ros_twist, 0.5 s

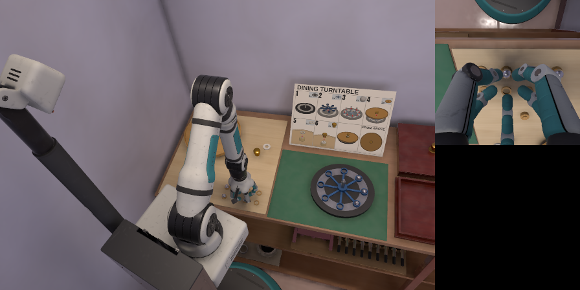R 388 70 61, 0 0 -100, 63 78 0, 34, tips 0 -25 146, 24 -8 146, 15 20 146, -15 20 146, -24 -8 147. Base. Camera -185 -410 1352, 45 44 -78, 52 -84 -17

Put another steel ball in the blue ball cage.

twist: {linear: {x: -0.004, y: -0.003, z: -0.042}, angular: {x: 0.00, y: 0.00, z: -0.02}}
gripper: {position: 0.034}
thumb: {thumb_x: 0.000, thumb_y: 0.000, thumb_z: 0.000}
index: {index_x: 0.000, index_y: 0.000, index_z: 0.000}
middle: {middle_x: 0.000, middle_y: 0.000, middle_z: 0.000}
ring: {ring_x: 0.000, ring_y: 0.000, ring_z: 0.000}
little: {little_x: 0.000, little_y: 0.000, little_z: 0.000}
cmd_vel: {linear: {x: 0.000, y: 0.000}, angular: {z: 0.000}}
